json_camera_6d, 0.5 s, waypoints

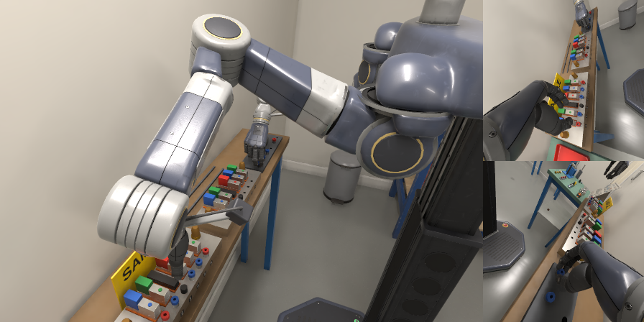R 67 2 1065, -1 85 52, -29 50 -82, 7, tips 15 34 124, 24 56 125, 6 57 125, -10 40 62, -21 40 56. L -108 170 486, -1 85 52, 24 51 -82, 27, tips 15 -26 124, 24 -67 125, 6 -67 125, -10 -40 66, -21 -39 59. Base. Camera 581, 2 -85 -52
{"right": {"position": [0.067, 0.002, 1.065], "rotation": [0.957, 0.162, -0.239, -0.288, 0.500, -0.817], "gripper": 0.007, "thumb": [0.015, 0.034, 0.124], "index": [0.024, 0.056, 0.125], "middle": [0.006, 0.057, 0.125], "ring": [-0.010, 0.040, 0.062], "little": [-0.021, 0.040, 0.056]}, "left": {"position": [-0.108, 0.170, 0.486], "rotation": [0.971, -0.114, 0.211, 0.239, 0.512, -0.825], "gripper": 0.027, "thumb": [0.015, -0.026, 0.124], "index": [0.024, -0.067, 0.125], "middle": [0.006, -0.067, 0.125], "ring": [-0.010, -0.040, 0.066], "little": [-0.021, -0.039, 0.059]}, "base": [0.000, 0.000, 0.000]}

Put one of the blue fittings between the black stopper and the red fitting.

{"right": {"position": [0.067, -0.007, 1.059], "rotation": [0.957, 0.162, -0.239, -0.288, 0.499, -0.817], "gripper": 0.000, "thumb": [0.015, 0.044, 0.121], "index": [0.023, 0.052, 0.123], "middle": [0.006, 0.051, 0.122], "ring": [-0.010, 0.041, 0.057], "little": [-0.021, 0.041, 0.053]}, "left": {"position": [-0.108, 0.170, 0.486], "rotation": [0.971, -0.114, 0.211, 0.239, 0.512, -0.825], "gripper": 0.027, "thumb": [0.015, -0.026, 0.124], "index": [0.024, -0.067, 0.125], "middle": [0.006, -0.068, 0.125], "ring": [-0.010, -0.040, 0.065], "little": [-0.021, -0.039, 0.059]}, "base": [0.000, 0.000, 0.000]}
